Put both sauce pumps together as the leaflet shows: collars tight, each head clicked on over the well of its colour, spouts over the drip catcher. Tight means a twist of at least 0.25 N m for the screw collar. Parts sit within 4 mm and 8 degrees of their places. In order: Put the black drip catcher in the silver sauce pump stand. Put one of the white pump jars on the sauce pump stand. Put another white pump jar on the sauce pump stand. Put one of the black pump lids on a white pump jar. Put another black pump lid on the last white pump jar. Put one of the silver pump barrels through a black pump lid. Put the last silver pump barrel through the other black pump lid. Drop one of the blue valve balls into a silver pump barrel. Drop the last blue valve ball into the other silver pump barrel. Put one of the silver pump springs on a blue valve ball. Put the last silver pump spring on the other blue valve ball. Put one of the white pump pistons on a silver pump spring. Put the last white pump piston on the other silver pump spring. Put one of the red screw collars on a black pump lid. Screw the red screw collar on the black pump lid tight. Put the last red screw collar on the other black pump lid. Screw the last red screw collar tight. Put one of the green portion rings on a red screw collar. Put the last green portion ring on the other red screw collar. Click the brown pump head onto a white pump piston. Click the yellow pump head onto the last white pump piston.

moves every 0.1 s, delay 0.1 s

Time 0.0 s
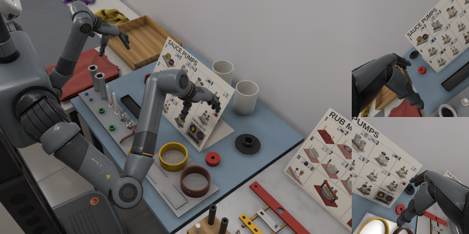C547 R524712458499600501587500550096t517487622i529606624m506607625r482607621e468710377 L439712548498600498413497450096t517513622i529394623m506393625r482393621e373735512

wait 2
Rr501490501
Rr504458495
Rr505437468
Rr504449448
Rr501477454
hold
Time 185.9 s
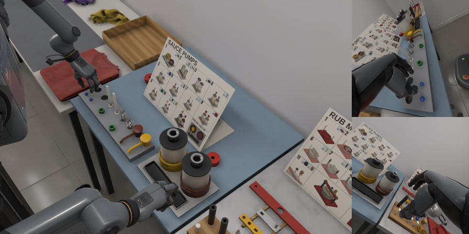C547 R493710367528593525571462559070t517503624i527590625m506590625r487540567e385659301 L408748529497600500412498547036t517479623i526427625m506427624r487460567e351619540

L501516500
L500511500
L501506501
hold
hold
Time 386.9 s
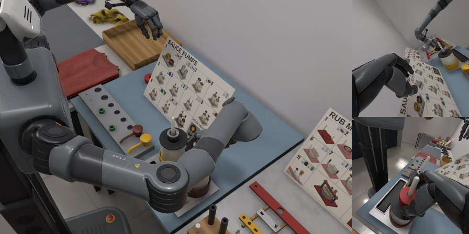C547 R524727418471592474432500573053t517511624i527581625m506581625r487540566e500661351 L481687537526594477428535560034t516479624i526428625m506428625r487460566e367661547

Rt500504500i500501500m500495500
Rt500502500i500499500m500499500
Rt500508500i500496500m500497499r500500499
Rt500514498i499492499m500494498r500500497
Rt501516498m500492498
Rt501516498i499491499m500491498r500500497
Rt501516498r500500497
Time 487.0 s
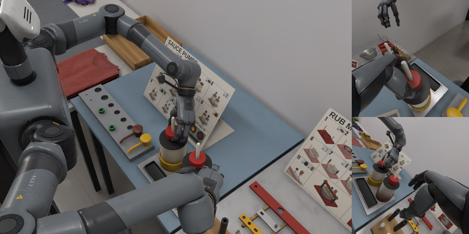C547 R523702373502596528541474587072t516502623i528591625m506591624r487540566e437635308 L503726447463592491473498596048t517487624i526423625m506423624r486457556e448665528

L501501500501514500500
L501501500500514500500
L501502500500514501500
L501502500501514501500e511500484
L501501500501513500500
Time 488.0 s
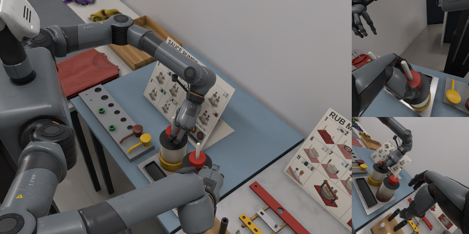C547 R523702373502596528541474587072t516502623i528591625m506591624r487540566e437634308 L504726446462592507513498599048t517487624i526423625m506423624r486457556e456667517

hold
Lt500487499i500505500m500508499
Lt500496500i500502500m500503500
Lt500501500i500499500m500499500
Lt500501500i500499500
Lt500502500i500498500m500498500
L500501501t500502500i500498500m500498500
Lt500505500i501494500m500493500r500501502
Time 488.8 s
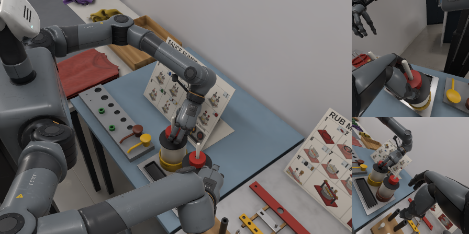C547 R524702373502596528541474587072t516502623i528591625m506591624r487540566e437634308 L504727447462592507513498599054t517490624i527420625m506420625r486457556e456667517

Lt500508500i501489500m500488500r500501505
Lt499506500m500491500r500501505
Li500495500m500496500r500501505
Lr500501505
Li500501500r500501505
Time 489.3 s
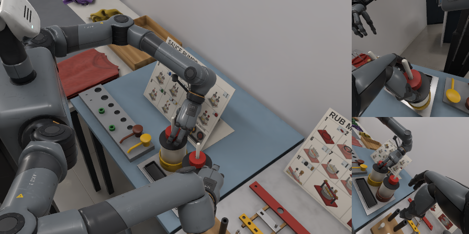C547 R524702373502596528541474587072t516502623i528591625m506591624r487540566e437634308 L504727447462592507513498599071t517497624i528409625m506410625r487459563e456667517

hold
Lt500499500
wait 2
L500500500500496500500
L500500500500492500500
L499500502500488500500
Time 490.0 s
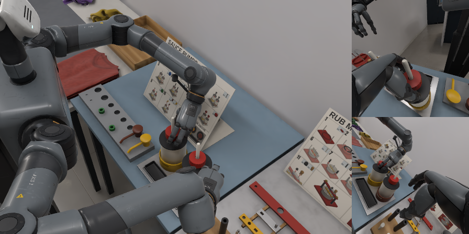C547 R524702373502596528541474587072t516502623i528591625m506591624r487540566e437634308 L504727447462592506509498600070t517497624i527410625m506410625r487460566e455667518

L499500502500484500500
L499500502500482500500e487494518
Re499503499 L499499501500481500500
L500500501500481500500
L499500501500482500500
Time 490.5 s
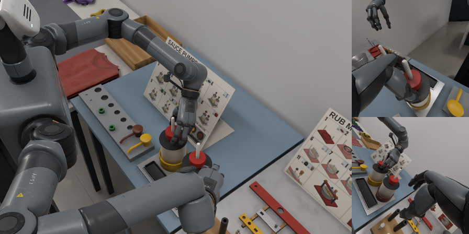C547 R524702373502596528541474588072t516502623i528591625m506591624r487540566e438634308 L504727447462592496482497598070t517497624i527410625m506410625r487460567e449665526

L499499501500482500500e486490515
Re500500500 L499500501500482500500
L499501502500482499500e488487512
L499501502500482499500
L500499501500482500500
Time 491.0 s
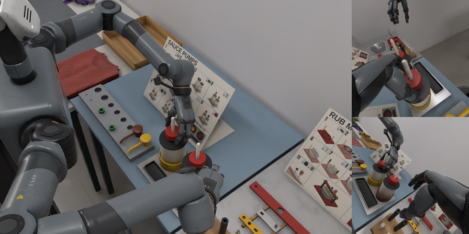C547 R524702373502596528541474587072t516502623i528591625m506591624r487540566e437635308 L503727448466592483450497586070t517497624i527410625m506410625r487460567e442661533

L499500500500482500500
L499500501500481500500
L499499501500481500500
L499500501500482500500
L498500500499482500500
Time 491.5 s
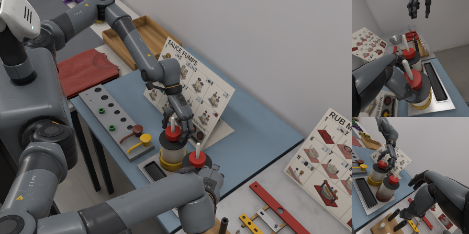C547 R524702373502596528541474587072t516502623i528591625m506591624r487540566e437635308 L503727448473593473423497564070t517497624i527410625m506410625r487460567e437653537

L498500500499482500500
L498500500500482500500
L499500501500481500500
L499500501500481499500
L499500500500482499500
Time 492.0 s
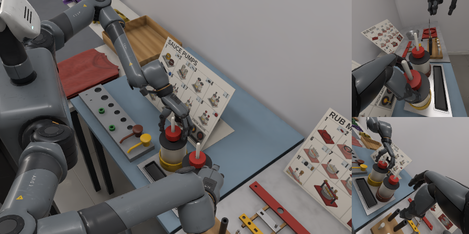C547 R524702373502596528541474588072t516502623i528591625m506591624r487540566e437635308 L502727448485592465405497532070t517497624i527410625m506410625r487460567e431660541

L499499500500482500500
L499500500500481500500e499515499
L499500499500481500500
L499501499500482500500
L499501499500482500500
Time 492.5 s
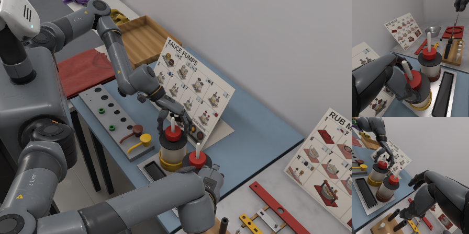C547 R524702373502596528541474587072t516502623i528591625m506591624r487540566e437634308 L502726447498593462400497498070t517497624i527410625m506410625r487460567e431669541

L499500500500482499500
L499499500500482499500
L499499499500482500500e511509491
L498500498500482500500
L499500499500482500500
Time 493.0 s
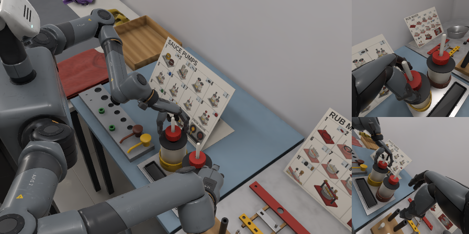C547 R524702373502596528541474587072t516502623i528591625m506591624r487540566e437635308 L502726447512592463406498465070t517497624i527410625m506410625r487460567e435676537

L499501499500482500500
L499500499501482500500
L499500499501482500500e515508484
L499500499500485501500
L499501499500488501500
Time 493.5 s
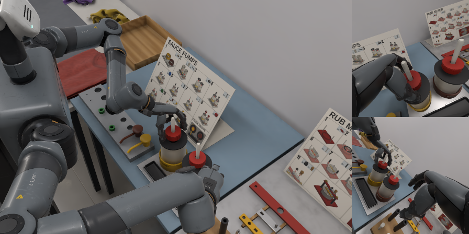C547 R524702373502596528541474588072t516502623i528591625m506591624r487540566e437634308 L501726446522592468421498438070t517497624i527410625m506410625r487460567e441681530

L499501500500492500500
L499500500501495500500
L500500500501497500500
L500499500500499500500
L500500500
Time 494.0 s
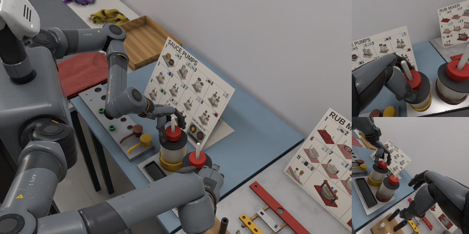C547 R524702373502596528541474587072t516502623i528591625m506591624r487540566e437634308 L501726446526592472431498427070t517497624i527410625m506410625r487460567e444683526

hold
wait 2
Lt500496500i500504500m500505500
hold
Lt500496500i500504500m500505500
Lt500496500i500504500m500505500
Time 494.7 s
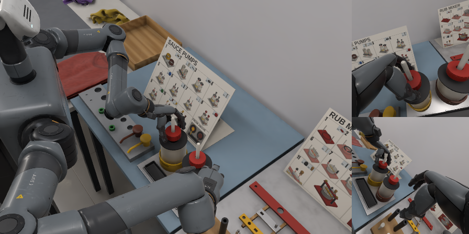C547 R524702373502596528541474587072t516502623i528591625m506591624r487540566e437634308 L501726446526592472431497428064t517494624i527413625m506413625r487460567e444683526

Lt500496500i500504500m500505500
Lt500496500i500504500m500505500
Lt500496500i500505500m500506500
Lt500496500i500505500m500506500
Lt500501500i500505500m500501500
